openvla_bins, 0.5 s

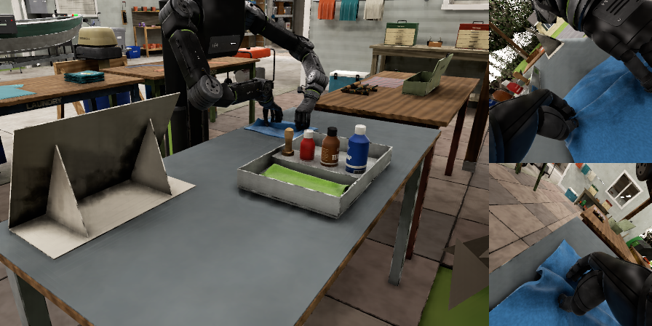R 111 -172 1614, 1 92 39, 59 -32 75, 31, tips 13 21 103, 18 63 105, 4 67 105, -11 66 103, -23 67 92. L 231 -152 1523, -1 93 36, 60 -28 75, 0, tips 16 -40 102, 19 -52 107, 5 -48 105, -11 -42 103, -23 -44 92. Base. Camera 1260, 0 -93 -37

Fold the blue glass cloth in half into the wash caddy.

128 128 128 128 128 128 132 127 115 131 128 134 129 128 129 129 128 130 128 128 130 128 128 128 128 128 128 128 0 128 128 128 128 128 128 128 128 128 128 128 128 128 128 128 128 128 128
